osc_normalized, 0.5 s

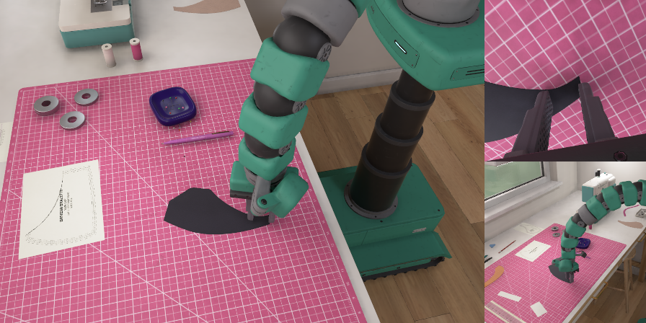R 544 384 874, 0 0 -100, -94 34 0, 28. Camera 682 810 1557, -15 -63 -77, -98 22 1

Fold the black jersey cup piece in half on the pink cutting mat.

[0.010, -0.001, -0.042, 0.000, 0.000, 0.000, 0.49]
